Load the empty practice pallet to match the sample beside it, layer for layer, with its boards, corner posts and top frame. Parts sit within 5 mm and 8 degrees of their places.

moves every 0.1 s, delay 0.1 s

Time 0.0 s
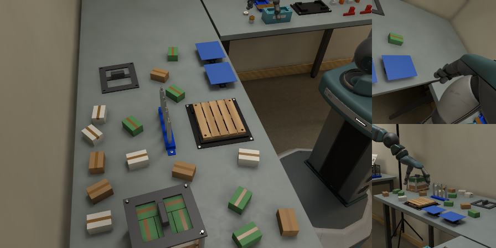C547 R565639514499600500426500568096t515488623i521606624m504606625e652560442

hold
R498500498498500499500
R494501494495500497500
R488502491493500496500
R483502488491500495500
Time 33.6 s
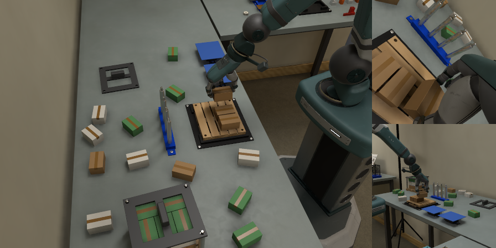C547 R525672446514598516403517483037t515511624i515580626m506545563e612558442

hold
hold
R500499500500500500500
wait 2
R500510500500500502500
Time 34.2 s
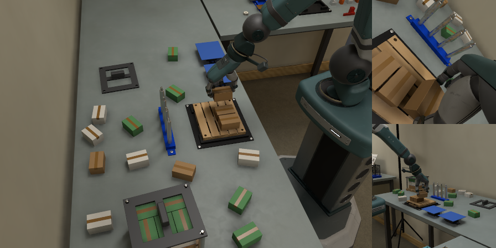C547 R525672446514598516403517483037t515511624i515580626m506545563e612558442

R500519500501499504500
R500521500
R500517500
R500512499
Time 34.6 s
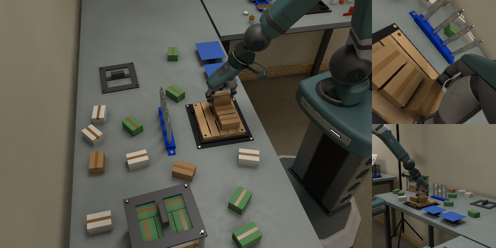C547 R525679446510598517403513482037t515511624i515580626m506545563e607558442

R500507497
R501504496500499500500
R500502497t501509500i500491499
R500501498t500503500i500497500
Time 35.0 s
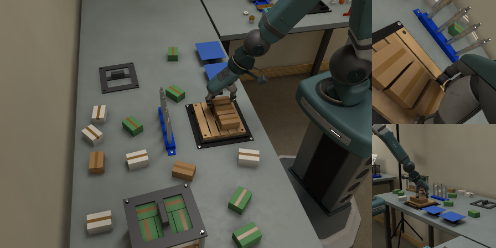C547 R525682445510598517403513481037t515511624i515580626m506545563e604559442

Rt500499500i500501500
Rt500497500i501503500
Rt500496500i500504500
Ri500503500
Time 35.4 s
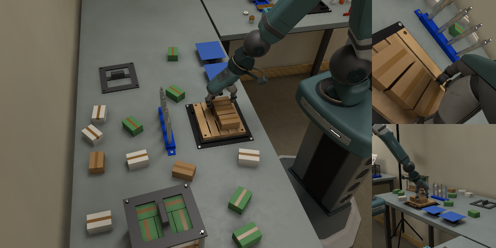C547 R525682445510598517403513481042t515507624i515584626m506545563e604559442

Rt500499500i500503500m500499503
Rm500499507
Rm500498507
Rm500500506
Rm500500504
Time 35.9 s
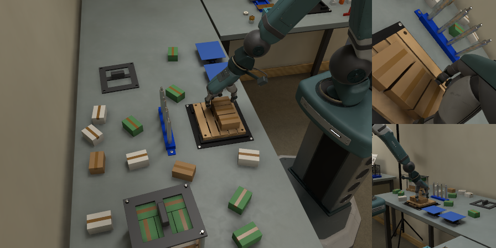C547 R525682445510598517403513481043t515506624i515586626m506543569e604559442

Rm500501503
hold
R500498500m500500501
R499488500m500500501
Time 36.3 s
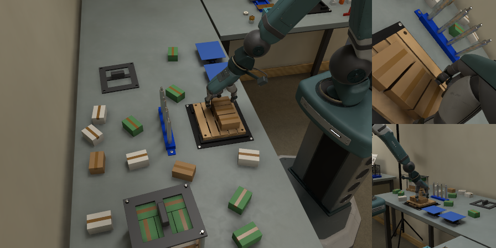C547 R525682445510598517403513481044t515506624i515586626m506544573e604559442

R496477498t500504500i500496500
R487471492499499501500
R475470485498499501500t500504500i500496500
R462469479497499501500t500504500i500497500
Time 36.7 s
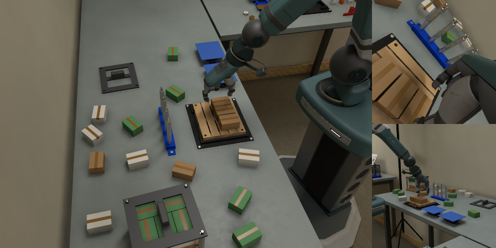C547 R521672442509598516403512480039t515509624i515583626m506544574e609558442

R454468473497499501500t500502500i500497500
R450467470496499502500t501502500i500499500
R449469469496500502500t501503500i500496500m500500499
R448478468496501502500t500501500i500501500m499500500
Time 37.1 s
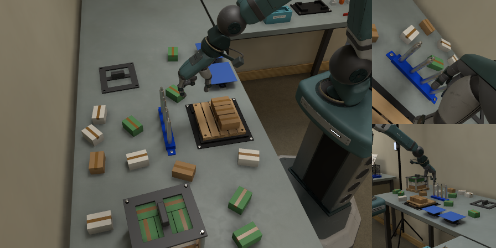C547 R500658431507599511403510479035t515512624i515580626m506544574e602559441

R447488466495501502500i500501500m500500501
R445498466495502503500m500500501
R444506467495502503500
R445517467495502503500
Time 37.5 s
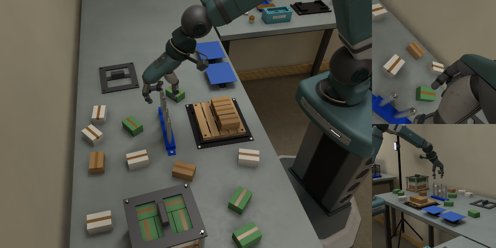C547 R476654417505600504402506480034t515513624i515580626m506544575e584564437

R446525467495503502500
R447528468495503502500
R448528469495503503500
R449528469495503503500
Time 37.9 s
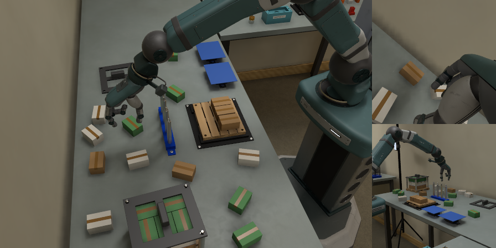C547 R453664403504600497401504484034t515513624i515580626m506544575e562578431

R451528471495503502500
R462527478496503502500
R475524486497502502500
R488514493
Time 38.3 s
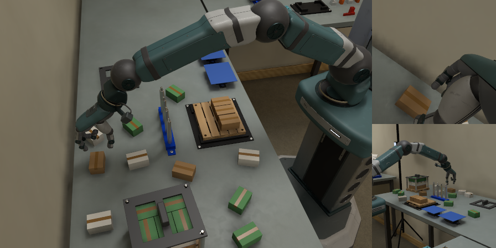C547 R434675392503600491401502488034t515513624i515580626m506544575e545599425

R496505498
hold
hold
R500510501
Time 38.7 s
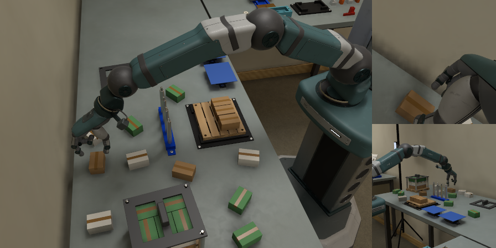C547 R432677391501600490401500488034t515513624i515580626m506544575e543604424

R500519501
R499521500
R500518500t500505500i500495500
R500513500
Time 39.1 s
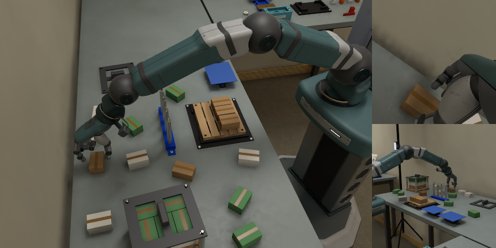C547 R432685391501600491401500488034t515513624i515580626m506544575e542606423

R500509500t500505500i500495500
R500506500t500504500i500494500
R500503501t500504500i500494500
Rt500504500i500494500
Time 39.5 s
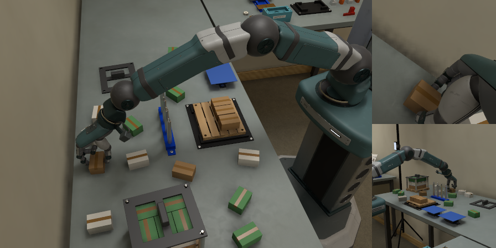C547 R432689391501600490401500488024t515519625i515573626m506544575e541608423

Rt500499500i500497500
Rt500504499i500495499m500500499
Rt500508498i500491498m500500497
Rt501512498i501489497
Rm500500497
Rt501512498i502488497m500500497
Ri501489498m500500497
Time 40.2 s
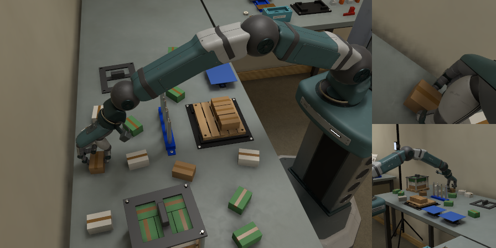C547 R432689391501600491401500488021t515520624i515570625m506544572e541608423

Rm500500497
R501499499
Rm500500497
hold
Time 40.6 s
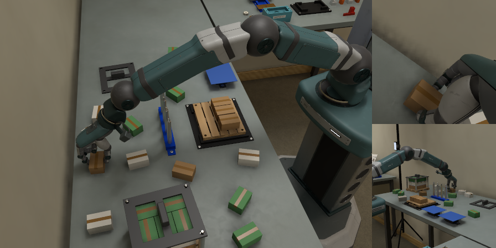C547 R432689391501600490401500488021t515521624i515570626m506544568e541608423

Rm500500497
hold
R500493500t500512498m500501498
R501479501
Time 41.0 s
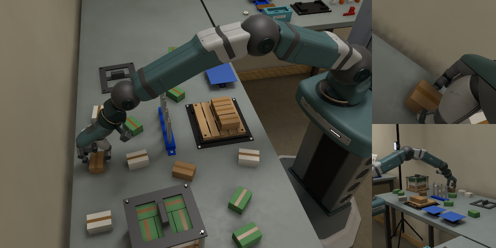C547 R432688391501600490401500488021t515521624i515570625m506544564e541608423

R508469504
R521467509501499500500
R533466514502498500500
R545465518502498500500
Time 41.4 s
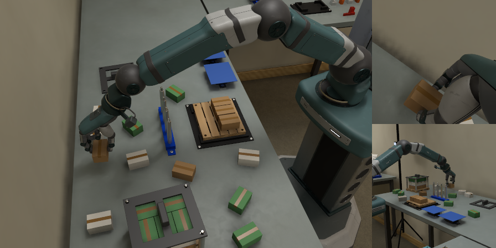C547 R438675393501600491401500487021t515521624i515570626m506545563e546598425

R552465521503498500500
R554465522503498499500
R553466522503498499500
R553466522503498499500
